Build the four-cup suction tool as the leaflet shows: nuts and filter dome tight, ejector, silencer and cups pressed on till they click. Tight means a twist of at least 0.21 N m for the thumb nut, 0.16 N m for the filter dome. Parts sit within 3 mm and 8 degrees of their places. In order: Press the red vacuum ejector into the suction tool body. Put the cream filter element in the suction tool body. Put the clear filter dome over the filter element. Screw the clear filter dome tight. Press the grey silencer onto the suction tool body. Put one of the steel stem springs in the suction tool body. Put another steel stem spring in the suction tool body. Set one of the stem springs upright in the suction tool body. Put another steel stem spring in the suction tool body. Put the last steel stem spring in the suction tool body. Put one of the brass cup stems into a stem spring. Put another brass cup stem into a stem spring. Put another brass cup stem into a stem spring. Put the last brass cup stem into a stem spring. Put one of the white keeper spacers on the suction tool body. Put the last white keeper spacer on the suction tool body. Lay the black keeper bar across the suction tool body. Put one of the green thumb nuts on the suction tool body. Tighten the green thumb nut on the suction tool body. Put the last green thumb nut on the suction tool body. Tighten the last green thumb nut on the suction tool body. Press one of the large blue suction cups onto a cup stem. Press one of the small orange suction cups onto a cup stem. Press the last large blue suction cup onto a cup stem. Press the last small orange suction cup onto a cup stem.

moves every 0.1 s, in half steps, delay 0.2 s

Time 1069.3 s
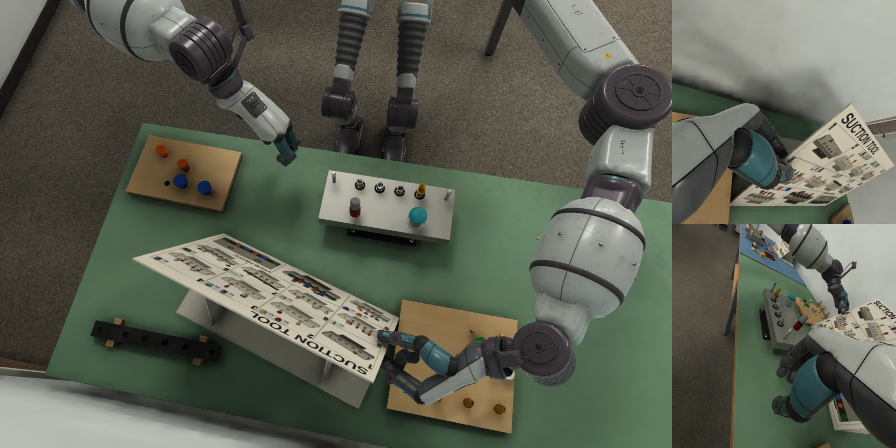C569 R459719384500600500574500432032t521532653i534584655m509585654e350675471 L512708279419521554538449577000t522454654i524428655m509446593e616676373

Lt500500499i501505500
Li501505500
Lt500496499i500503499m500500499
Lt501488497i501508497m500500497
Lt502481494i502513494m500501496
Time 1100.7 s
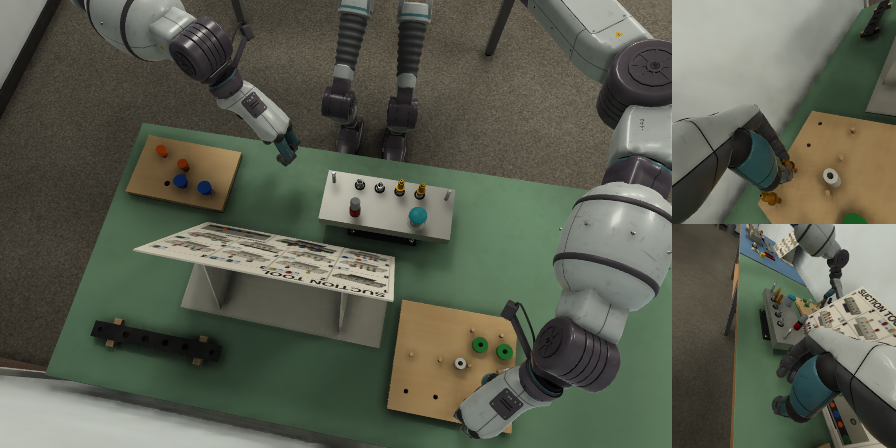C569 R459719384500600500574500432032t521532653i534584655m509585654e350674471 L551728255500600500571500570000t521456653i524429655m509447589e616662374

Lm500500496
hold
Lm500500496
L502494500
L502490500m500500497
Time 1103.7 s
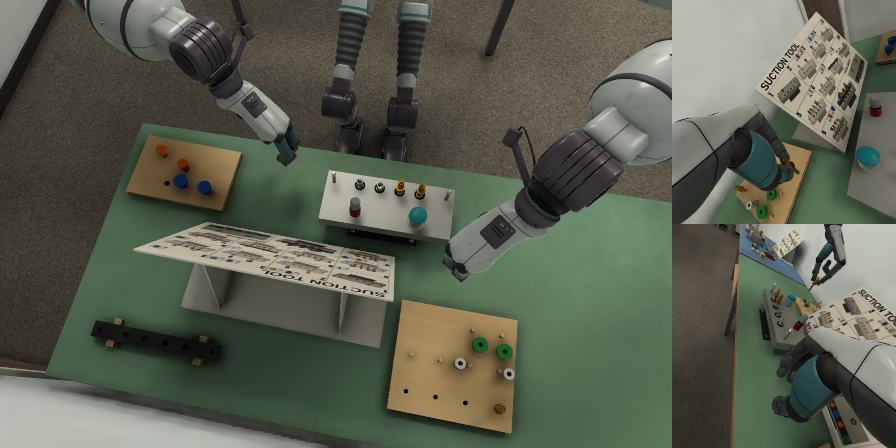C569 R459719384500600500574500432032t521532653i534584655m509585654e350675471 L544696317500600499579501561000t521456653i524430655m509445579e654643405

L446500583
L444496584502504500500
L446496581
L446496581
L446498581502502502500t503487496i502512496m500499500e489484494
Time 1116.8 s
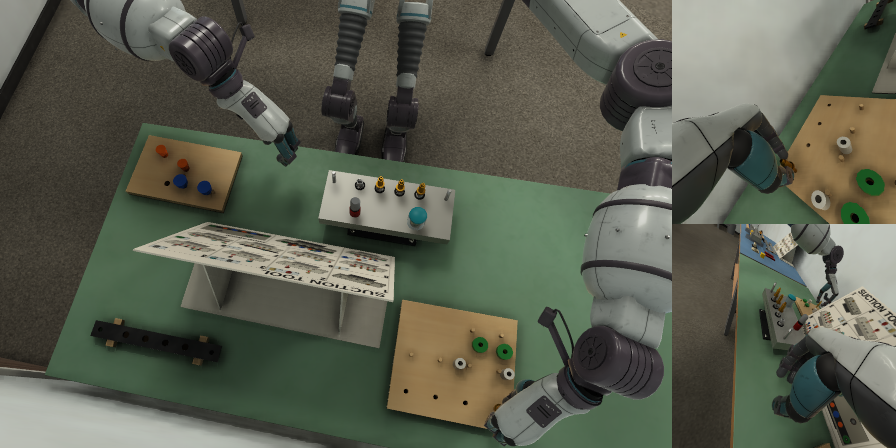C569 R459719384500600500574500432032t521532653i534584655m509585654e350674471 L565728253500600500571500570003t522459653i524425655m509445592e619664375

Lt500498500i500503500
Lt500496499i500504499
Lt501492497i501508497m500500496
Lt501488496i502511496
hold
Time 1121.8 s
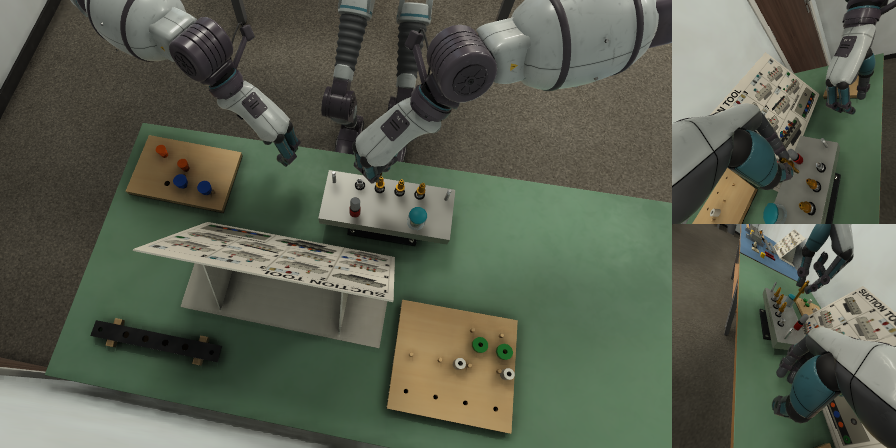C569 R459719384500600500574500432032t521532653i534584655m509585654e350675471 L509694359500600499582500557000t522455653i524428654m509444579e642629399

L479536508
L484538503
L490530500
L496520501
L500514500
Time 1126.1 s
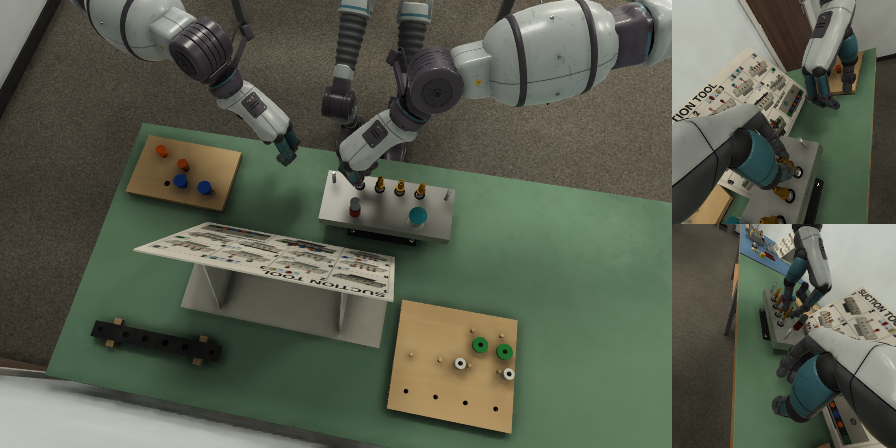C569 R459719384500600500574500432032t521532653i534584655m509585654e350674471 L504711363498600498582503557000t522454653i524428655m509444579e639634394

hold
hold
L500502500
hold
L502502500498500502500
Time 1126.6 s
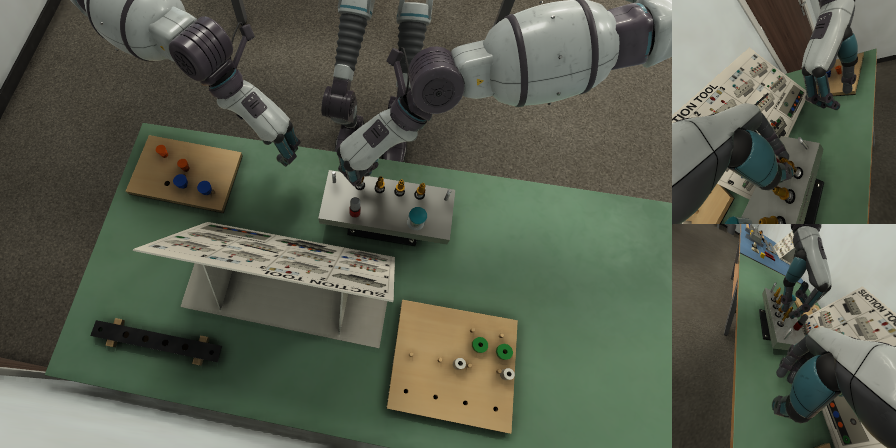C569 R459719384500600500574500432032t521532653i534584655m509585654e350674471 L504711363497600498582504556000t522455653i524428655m509444579e640635394

hold
L502500502
hold
hold
hold
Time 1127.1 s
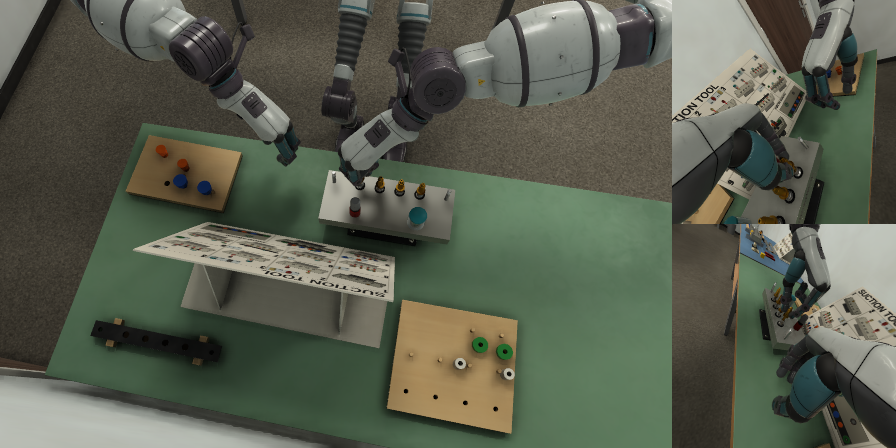C569 R459719384500600500574500432032t521532653i534584655m509585654e350674471 L504711363496600497582505556000t522455653i524428655m509444579e640636395

hold
L500500498
hold
L498500498
L498502498
hold
L500504500
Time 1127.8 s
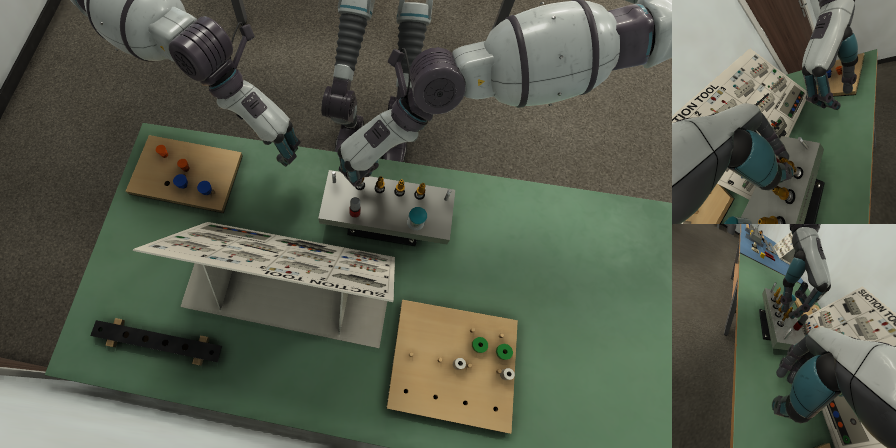C569 R459719384500600500574500432032t521532653i534584655m509585654e350674471 L504711363496600497582505556000t522455653i524428655m509444579e640635395

hold
L500504500
L500504500
hold
hold
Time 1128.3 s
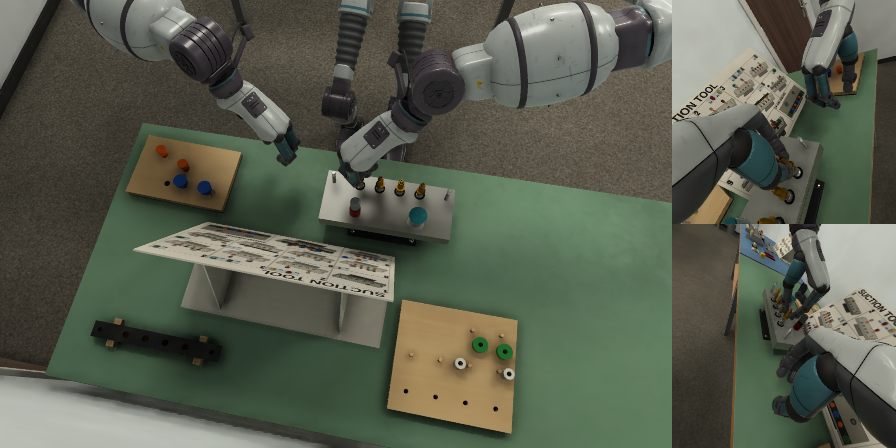C569 R459719384500600500574500432032t521532653i534584655m509585654e350674471 L504712363496600497582505556000t522455653i524428655m509444579e640636394

hold
L500504500
L500508500
L500510500
L500508500
L500506500
L498506500
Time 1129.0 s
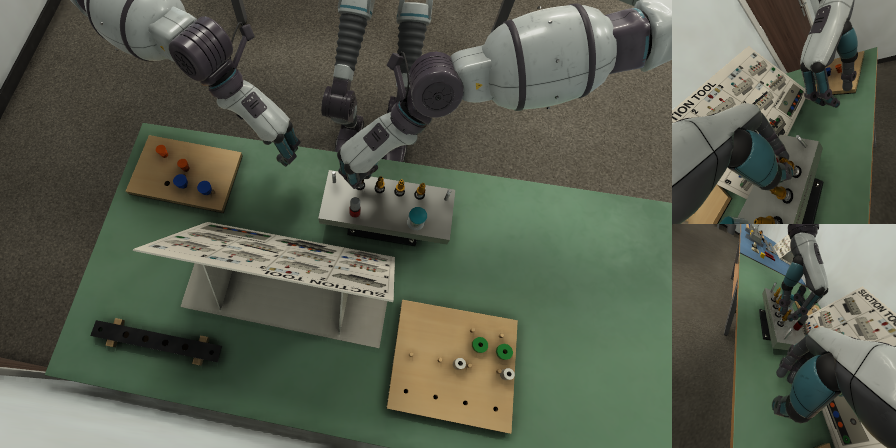C569 R459719384500600500574500432032t521532653i534584655m509585654e350674471 L504714363496600497582505556000t522455653i524428655m509444579e640637394

hold
L500502500500500502500
hold
hold
hold
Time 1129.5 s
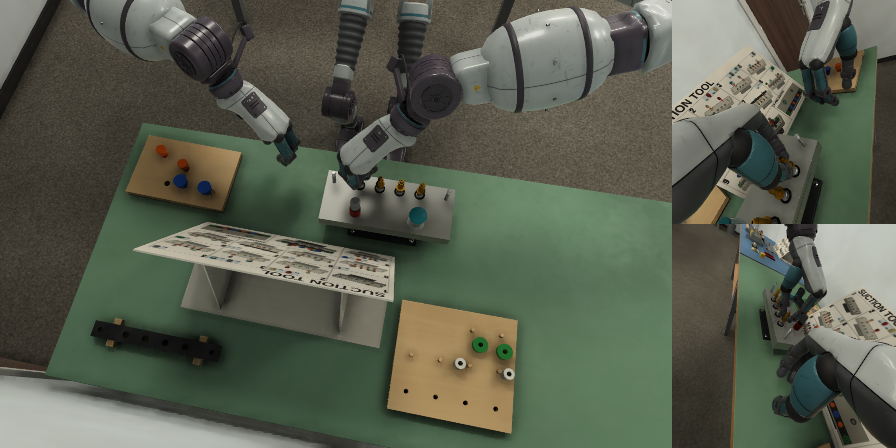C569 R459719384500600500574500432032t521532653i534584655m509585654e350674471 L504715363495600497582506556000t522455653i524428655m509444579e640637394

Lt501495498i501506498
Lt500501500i500501500
Li500499500
hold
Lt501500500i500499500
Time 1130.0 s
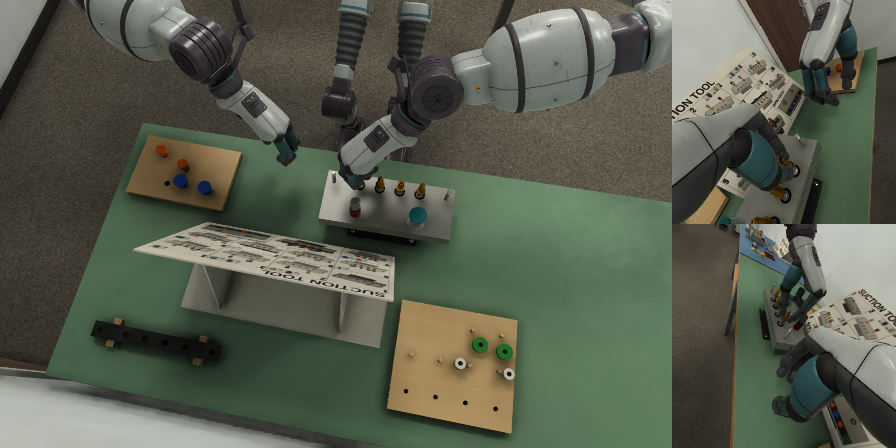C569 R459719384500600500574500432032t521532653i534584655m509585654e350674471 L504715363495600497582506556000t522456653i524427655m509444579e640637394

Lt501501500i500499500
Lt500505500i499495500m500500501
Lt500509500i499492500m500499504
Lt499507500i499494500m500501508
Lt500503500i500498500m500501505
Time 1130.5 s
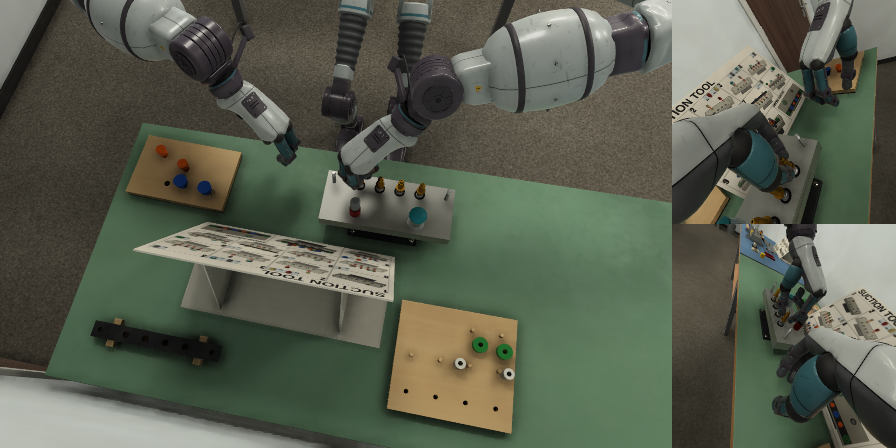C569 R459719384500600500574500432032t521532653i534584655m509585654e350674471 L504715363495600497582506556007t522461653i523422655m509444580e640637394

Lm500501508
Lm499501506
Lm499500506
hold
Lm500500502
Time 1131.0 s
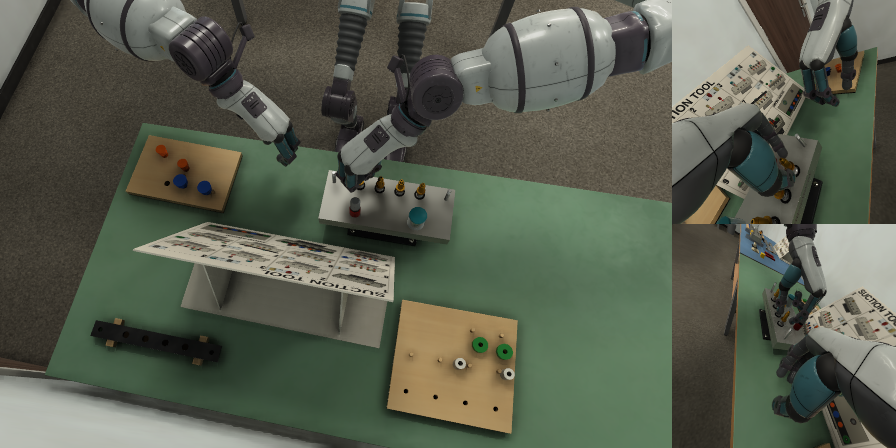C569 R459719384500600500574500432032t521532653i534584655m509585654e350674471 L504715363495600497582506556011t522464653i523420655m508446591e640637394

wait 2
L498486500e500500500
L498472500e503492504
L502460500e504484509
L506458497t499501500i499499500e507482513
L516460487t499504500i499496500e514488518
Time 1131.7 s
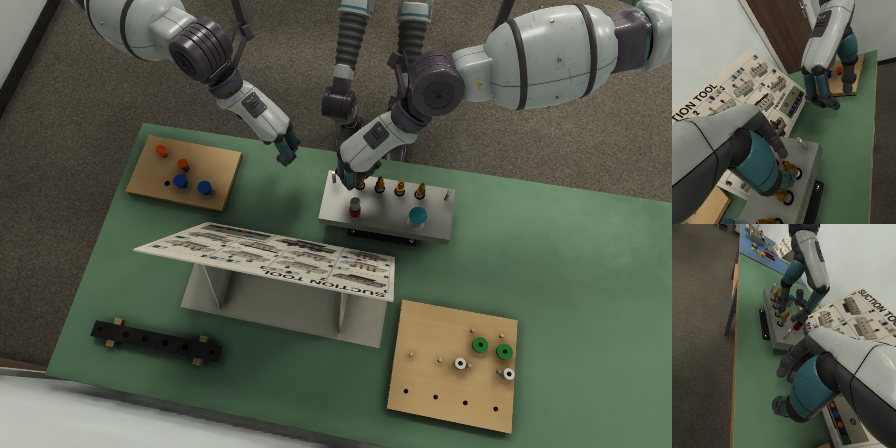C569 R459719384500600500574500432032t521532653i534584655m509585654e350674471 L503711363495600497582506556010t522464653i523420655m508446593e640636395

L529468472500498498500e522496520
L546480455t500503500e533510524
L561492444502498500500
L569498436502496500500
L571498434
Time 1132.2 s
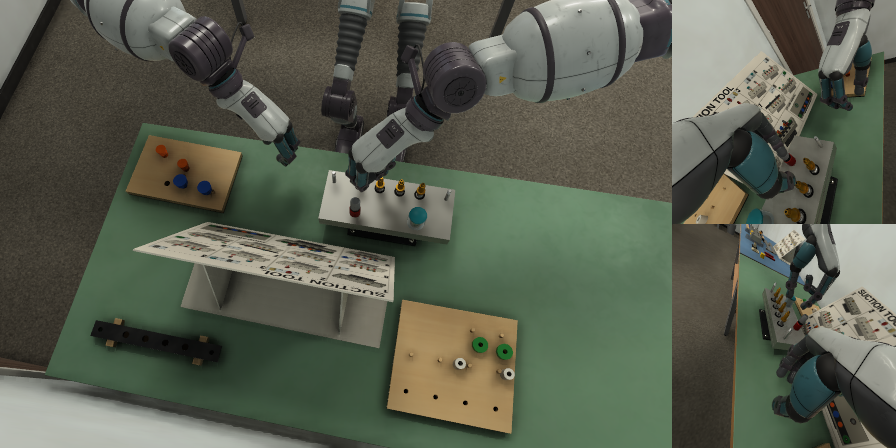C569 R459719384500600500574500432032t521532653i534584655m509585654e350675471 L512704355495600497582505557016t521468653i523416655m508446593e647636400

L571496432500496498500
L570496430500496498500e530524521
L571496432500496498500e526524518
L571500432502496498500e521522514
L571498434
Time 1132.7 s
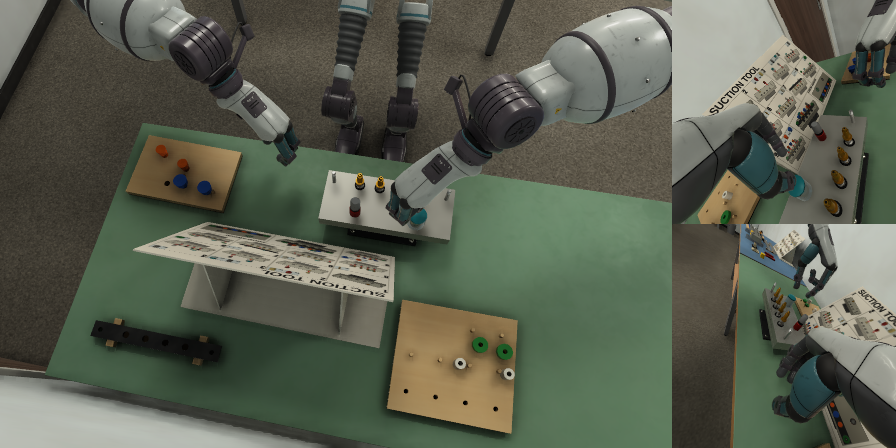C569 R459719384500600500574500432032t521532653i534584655m509585654e350675471 L530703338496600498580505560016t521468653i523416655m508446593e655642406

L569500434500496498500
L569498434500496498500
L569498432500496498500
L566500429500496500500
L561504425500496498500
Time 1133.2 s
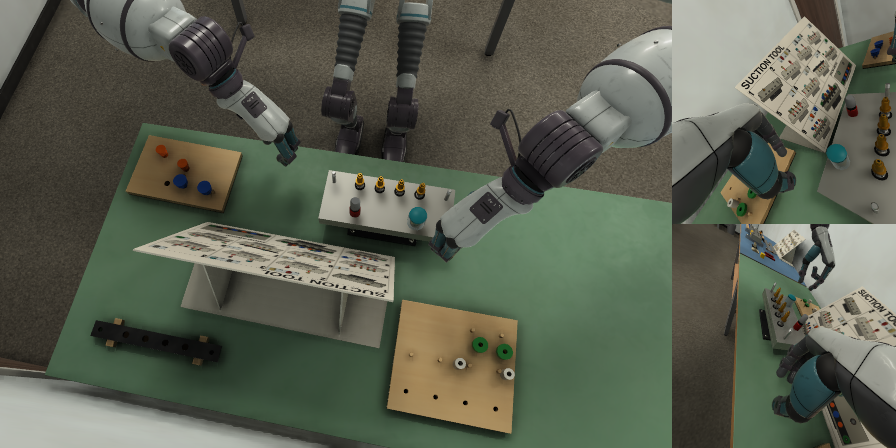C569 R459719384500600500574500432032t521532653i534584655m509585654e350675471 L548703321497600498578503562016t521468653i523416655m508446593e658645409

L552510421502494498500e488512482
L541512417
L535518414500494498500
L532520411500494498500
L532518411500494498500
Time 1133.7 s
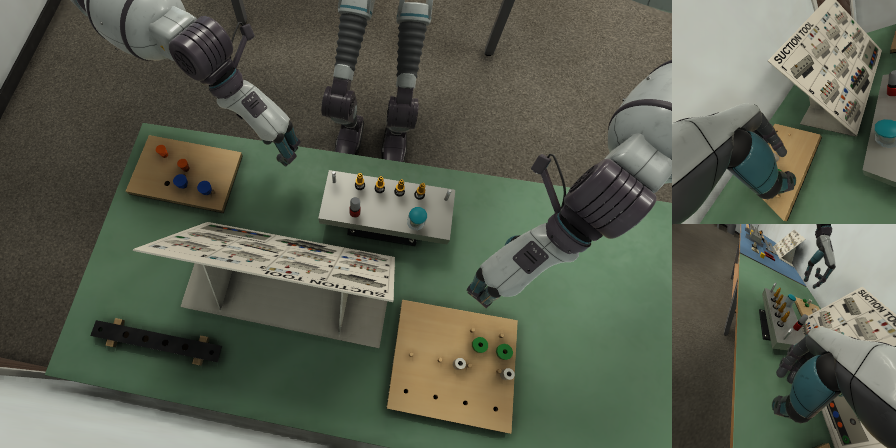C569 R459719384500600500574500432032t521532653i534584655m509585654e350674471 L560705301498600500576502565016t521468653i523416655m508446593e655648404

L534518410500494498500
L534518410
L530518411500494498500
L524522422
L519530439497496496500
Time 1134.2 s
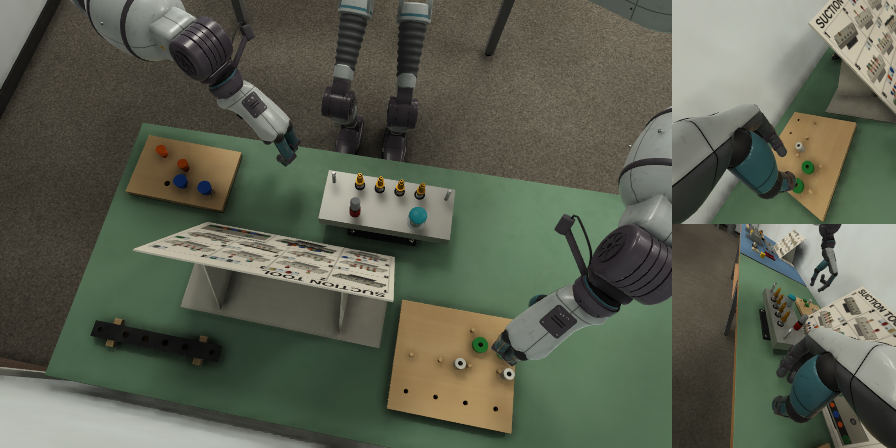C569 R459719384500600500574500432032t521532653i534584655m509585654e350674471 L569710279499600501573501568016t521468653i523416655m508446593e644650393

L515538461
L508540478498498498500
Re500502500 L504544489e497526493
L500546492
L499544494
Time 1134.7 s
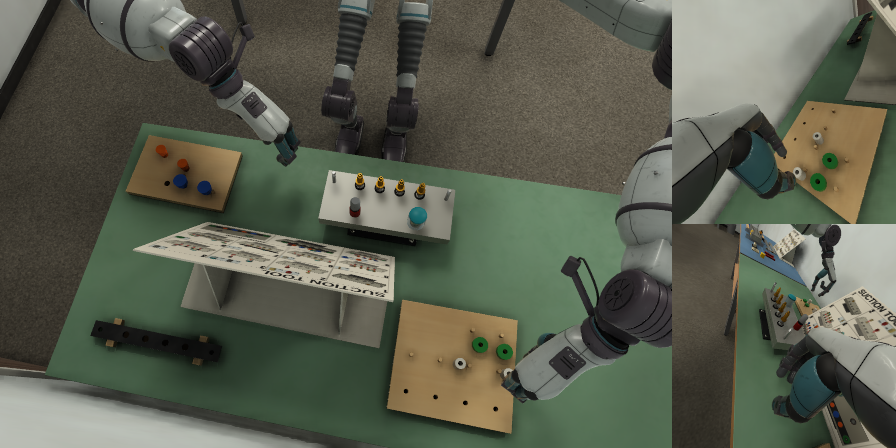C569 R459719384500600500574500432032t521532653i534584655m509585654e350675471 L572719269500600500571500570016t521468653i523416655m508446593e638655387

L499536496
L500522500
hold
hold
hold
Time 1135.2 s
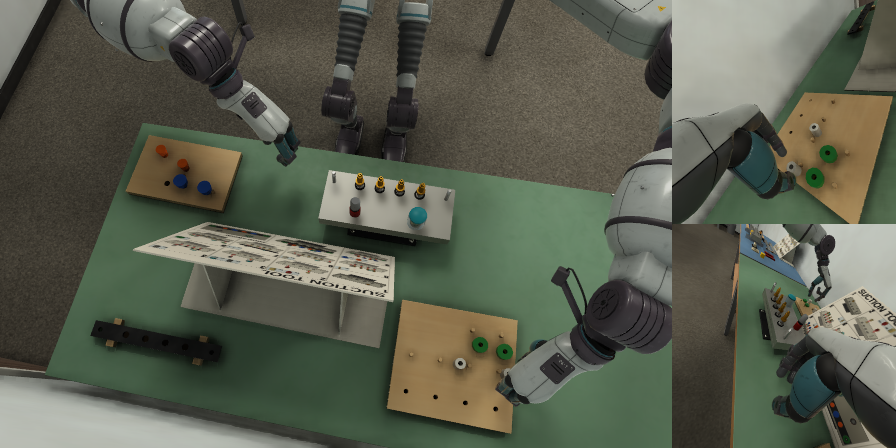C569 R459719384500600500574500432032t521532653i534584655m509585654e350675471 L572726268500600500571500570016t521468653i523416655m508446593e638659387

hold
L500512498
L500524498
L498530498
L498528500
L500522500
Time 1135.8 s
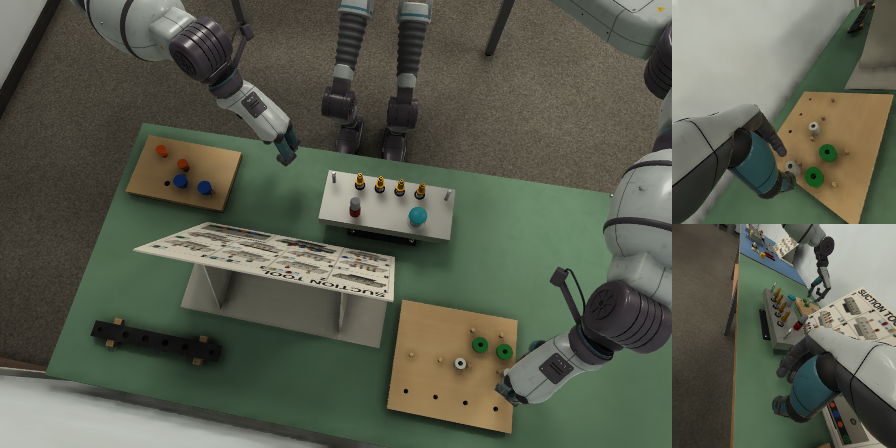C569 R459719384500600500574500432032t521532653i534584655m509585654e350675471 L572729268500600500571500570016t521468653i523416655m508446593e637660386

L500514500
hold
hold
L500500500
hold
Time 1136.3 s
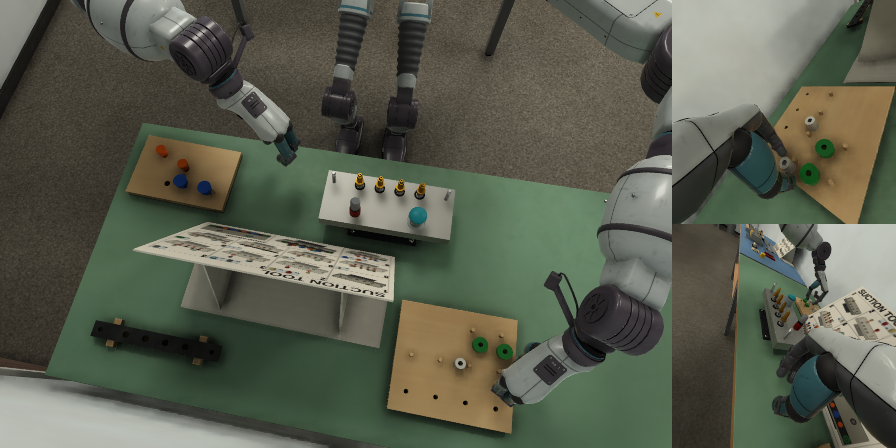C569 R459719384500600500574500432032t521532653i534584655m509585654e350675471 L571733268500600500571500570016t521468653i523416655m508446593e637661386

hold
Lt500495500i501505500
Lt500494500i501506500
Lt500494500i501506500
Lt500495500i500506500
Lt500495500i500506500
Lt500495500i500504500
Lt500497499i501504499m500500499
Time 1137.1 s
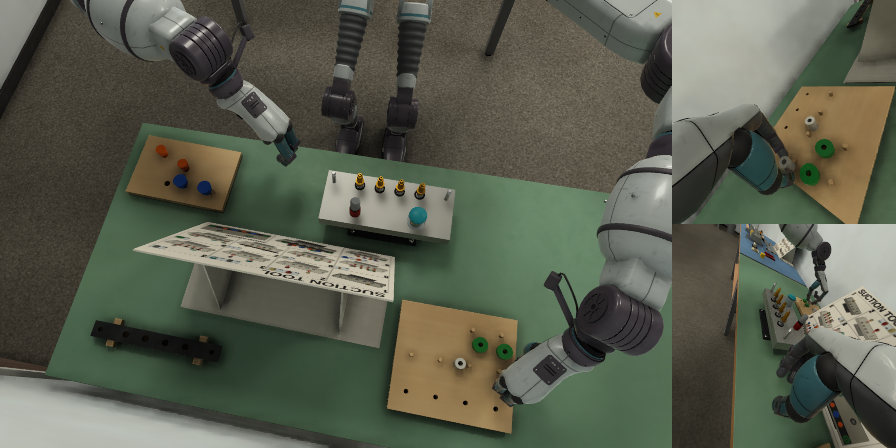C569 R459719384500600500574500432032t521532653i534584655m509585654e350675471 L571733268500600500571500570006t521461654i523423655m508446593e637661386

Lt500494497i501507497m500500497
Lt501491497i502510496m500501496
Lm500500496
Lt501490498m500500496
Lm500500496
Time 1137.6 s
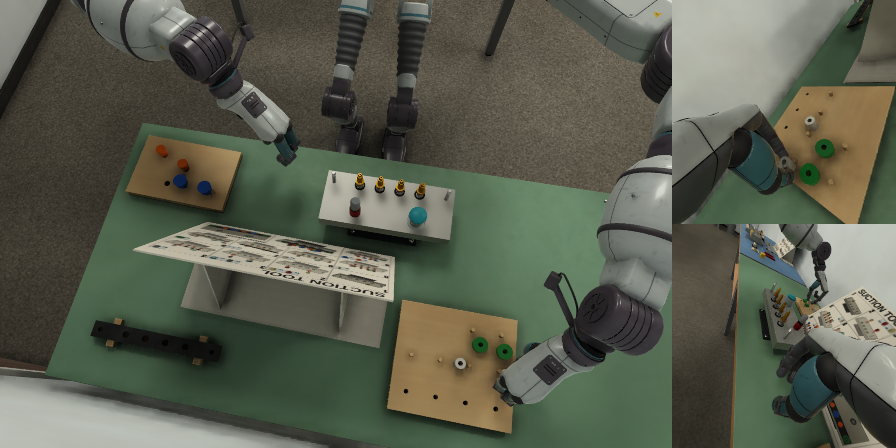C569 R459719384500600500574500432032t521532653i534584655m509585654e350675471 L572733268500600500571500570004t521460653i524426655m508446590e637661386

L500492502i501509498m500500496
L500486502
L498480502m500500496
L498480502
L498468502m500500496
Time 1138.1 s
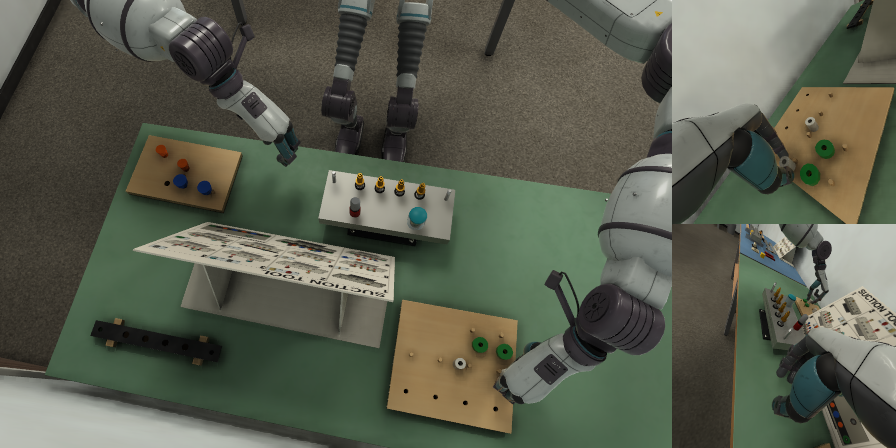C569 R459719384500600500574500432032t521532653i534584655m509585654e350675471 L572731268500600500571500570004t521460653i524425655m509446584e637660386

L499452504
L496430513m500499497
L491422526
L477436549500502500500
L466458567502504500500
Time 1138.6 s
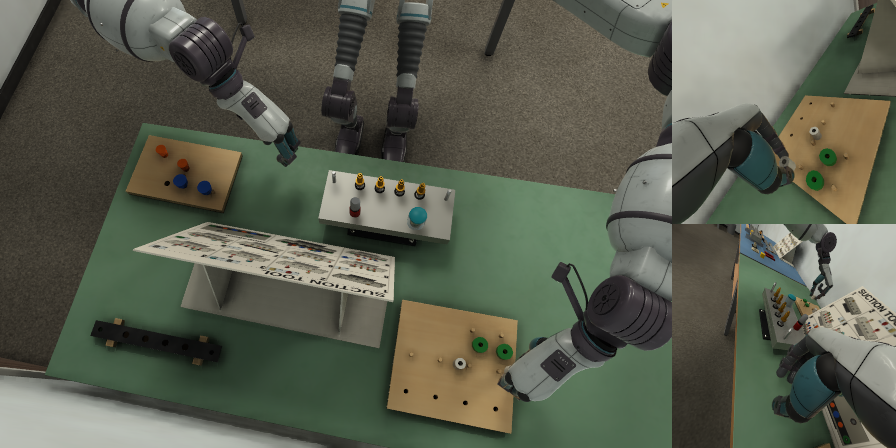C569 R459719384500600500574500432032t521532653i534584655m509585654e350675471 L571720270500600500571500570004t521460653i524425655m509445579e639654389

L458474579502506500500
L456476581
L454476582500504502500e532486531
L454476582502504502500e528490527
L455476584502506502500
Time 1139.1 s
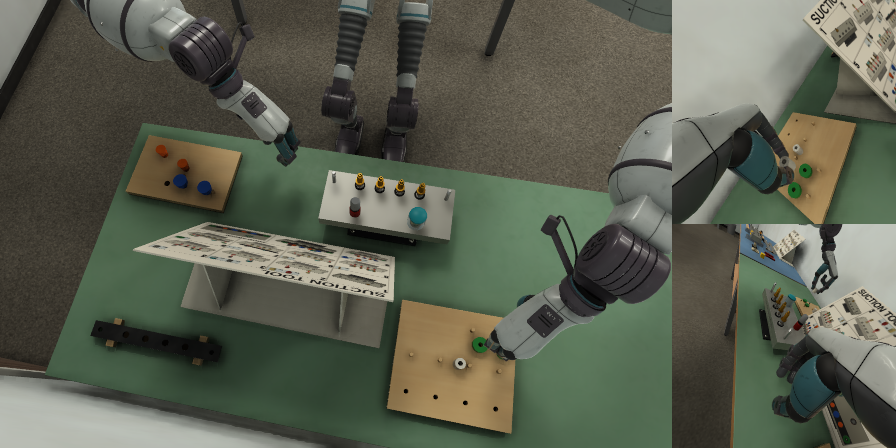C569 R459719384500600500574500432032t521532653i534584655m509585654e350675471 L562710287500600499573500568004t521460653i524425655m509445579e648647397

L455480586502506500500
L457476585
L455476586502504500500
L448480583502504502500
L439486579502506502500e501488506
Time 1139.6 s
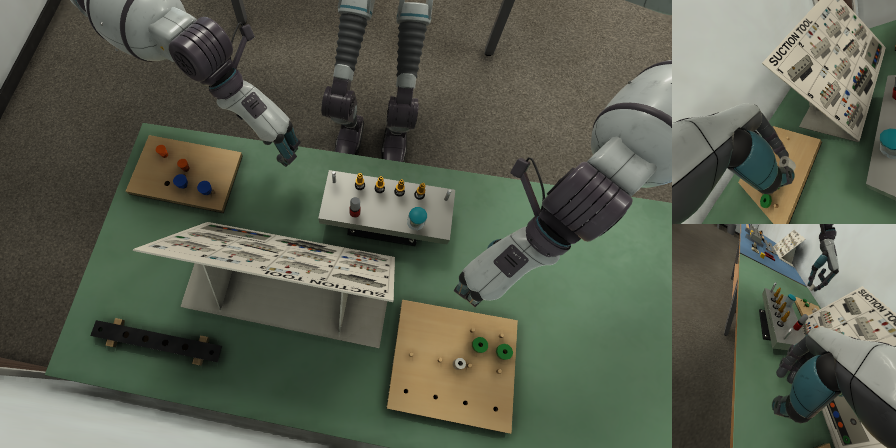C569 R459719384500600500574500432032t521532653i534584655m509585654e350675471 L551704309500600499576500565004t521460653i524425655m509445579e653643404

L432494572e493488497
L429498566502504500500e484484491
L426500563500504500500e477480486
L424502563500504500500e474480482
L426500563500504500500
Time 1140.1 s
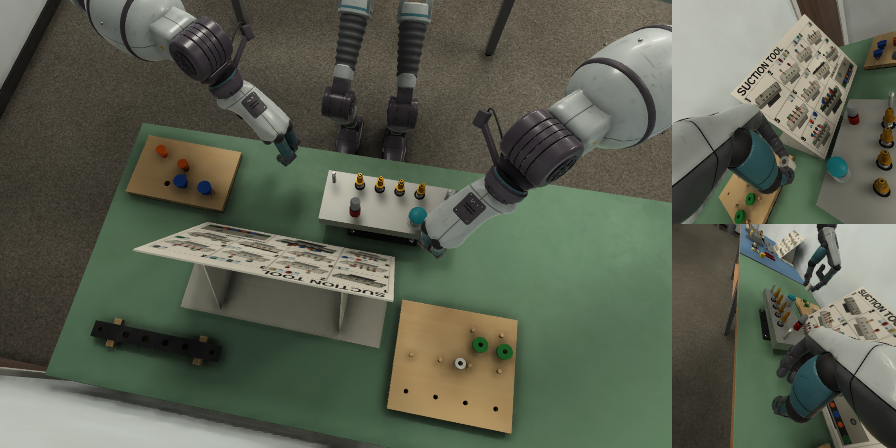C569 R459719384500600500574500432032t521532653i534584655m509585654e350675471 L535701327500600500578500562004t521460653i524425655m509445579e651639403

L429500564502504502500
L429500564502504502500
L426498563
L424500563500504500500e456474474
L422500563500504500500e452478472
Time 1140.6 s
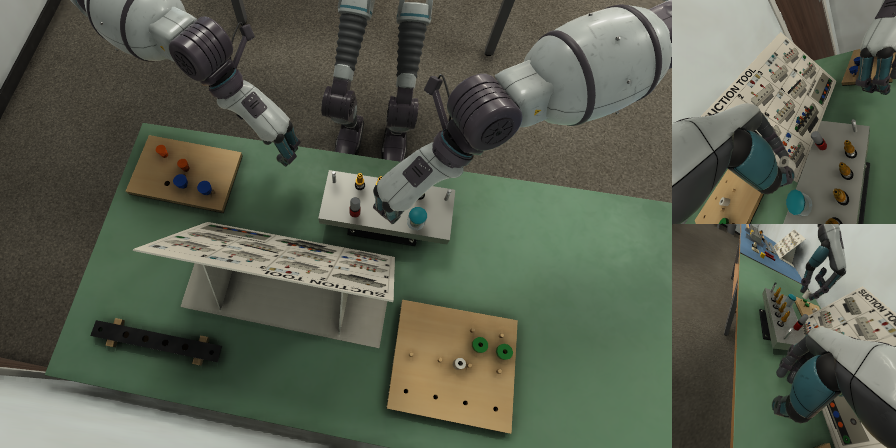C569 R459719384500600500574500432032t521532653i534584655m509585654e350675471 L516701343500600500580500560004t521460653i524425655m509445579e643632398

L424500563500504500500e450476473
L428500562500504502500
L435498557500504502500
L446506549
L461514532
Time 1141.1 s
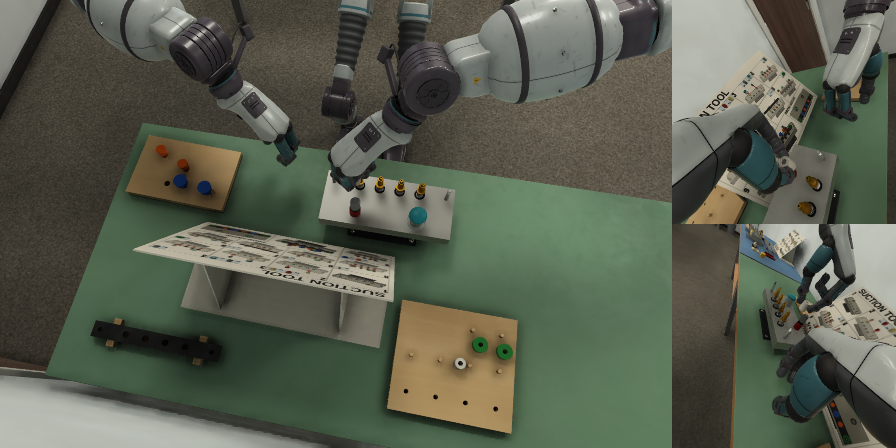C569 R459719384500600500574500432032t521532653i534584655m509585654e350674471 L496701360500600500582500557004t521460653i524425655m509445579e630625392

L474524515
L487528505
L494524501e494516489
L498518500
L500514498
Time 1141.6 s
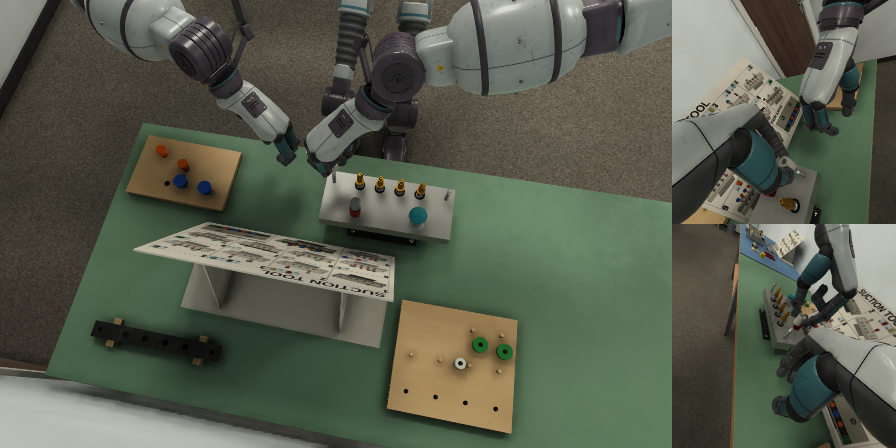C569 R459719384500600500574500432032t521532653i534584655m509585654e350675471 L490706365500600500582500557004t521460653i524425655m509445579e624625389

hold
L500504500
hold
hold
hold
L502500500
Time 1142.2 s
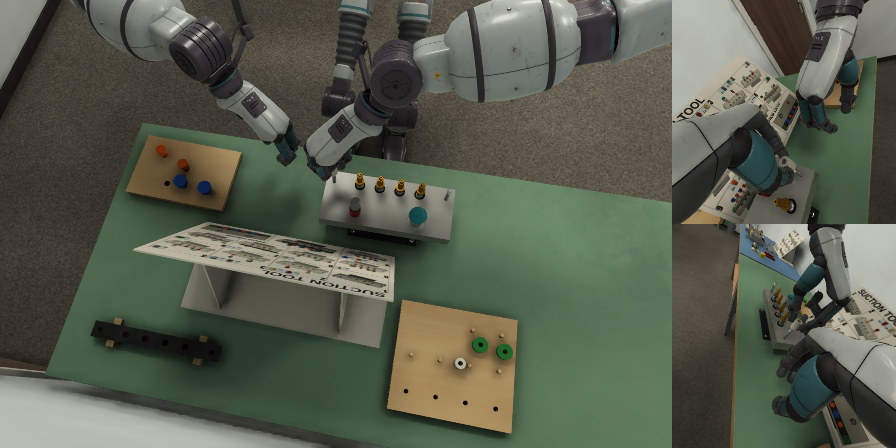C569 R459719384500600500574500432032t521532653i534584655m509585654e350675471 L490708365500600500582500557004t521460653i524425655m509445579e624626388

L502500502
L502502502
L502502502
L502502502498500502500
hold
hold
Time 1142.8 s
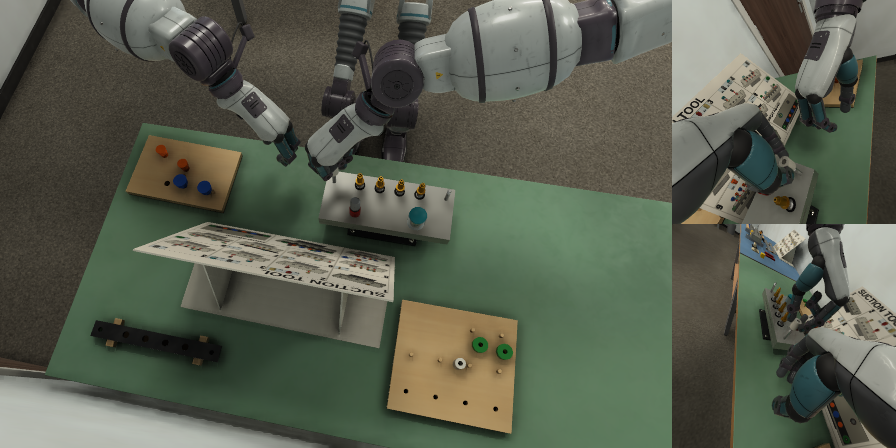C569 R459719384500600500574500432032t521532653i534584655m509585654e350675471 L490709365499600500582501557004t521460653i524425655m509445579e625627388

hold
L500502500
hold
L500502500
L500502500
L500504500
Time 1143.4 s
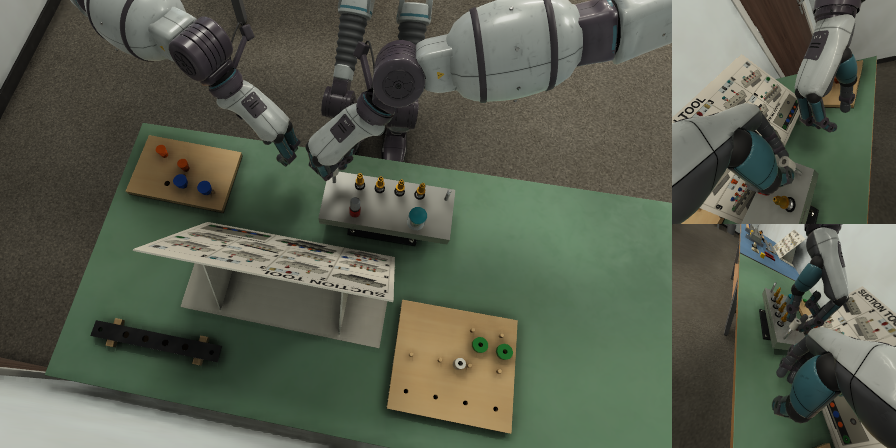C569 R459719384500600500574500432032t521532653i534584655m509585654e350675471 L490709365499600500582501557004t521460653i524425655m509445579e625627388

L500504500
L500504500
L500504500
L500504500
L500504500
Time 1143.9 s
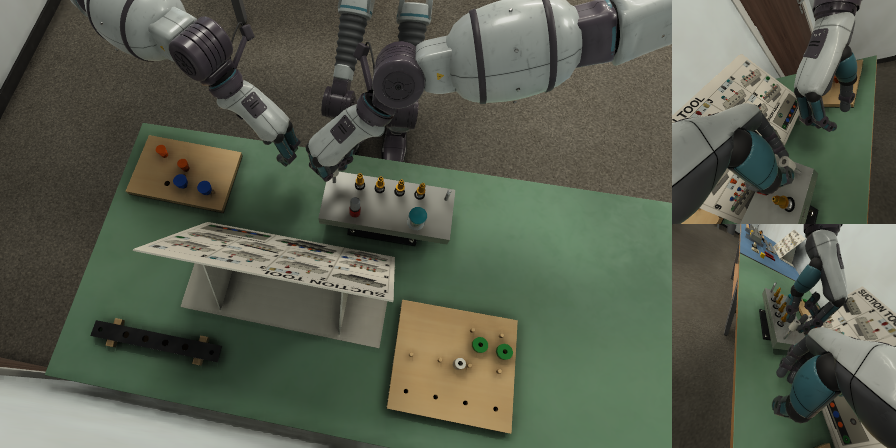C569 R459719384500600500574500432032t521532653i534584655m509585654e350675471 L490710365499600500582501557004t521460653i524425655m509445579e625627388

L500504500
hold
hold
hold
L500508500
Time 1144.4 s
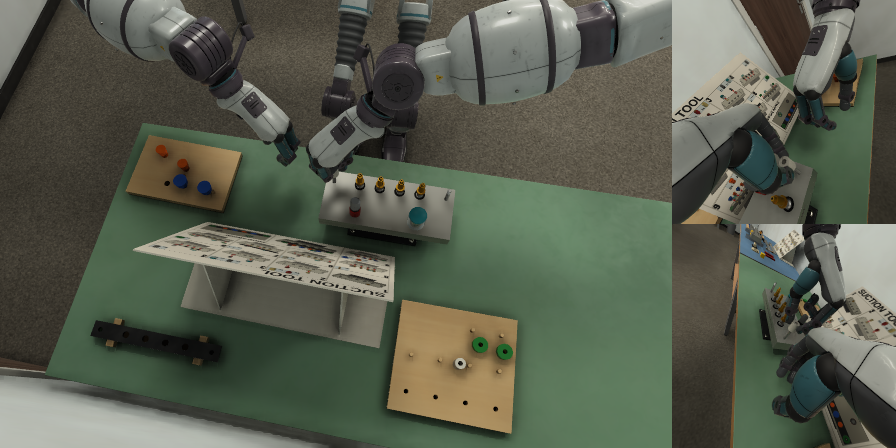C569 R459719384500600500574500432032t521532653i534584655m509585654e350675471 L490711365499600500582501557004t521460653i524425655m509445579e625628388

L500514500
L500516500
L500514500
L500514500
L500516502
L498516500
